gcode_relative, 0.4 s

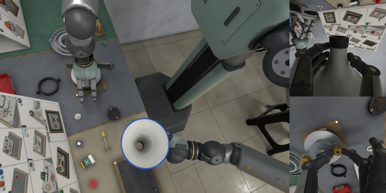R 521 -22 89, 0 0 -100, 27 96 0, 15, tips 0 -17 145, 23 79 144, 0 15 146, -23 84 143. L 427 281 174, 89 -44 -12, 45 89 3, 38, tips 0 29 145, 23 -25 146, 0 -26 146, -23 -33 146. Base. Camera 550 296 766, -30 -26 -92, -92 35 20

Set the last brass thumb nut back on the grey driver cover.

T1 G91 G1 X0.2 Y0.7 Z-0.1 A0.0 B-0.5 C-45.4 S0.5
T2 G91 G1 X0.0 Y0.0 Z0.0 A0.0 B0.0 C0.0 S22.6
